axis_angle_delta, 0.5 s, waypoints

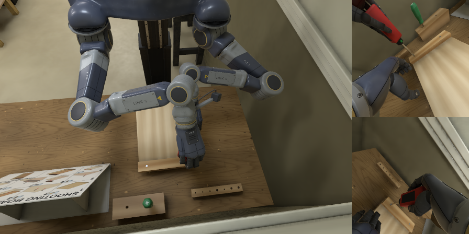R 503 89 231, -1 -7 -100, 97 26 -3, 33, tips -2 20 122, 19 66 124, 5 71 125, -13 76 122, -28 65 110. L 363 99 123, 0 0 -100, -100 0 0, 64, tips 15 -7 124, 21 -86 125, 5 -86 125, -12 -86 122, -27 -88 109. Base. Camera 669 5 819, -46 7 -89, 11 99 2

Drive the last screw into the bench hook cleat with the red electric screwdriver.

right position: -0.1 -0.2 -0.1; rotation: -0.80 -0.56 -0.21 0.1; gripper: 1.9; thumb: 1.5 4.6 -1.7; index: 0.1 -2.3 -1.0; middle: 0.0 -1.5 -0.5; ring: 0.0 -0.7 -0.1; little: 0.0 0.0 0.0
left position: 0.0 0.0 0.0; gripper: 6.4; thumb: 0.0 0.0 0.0; middle: 0.0 0.0 0.0; ring: 0.0 0.0 0.0
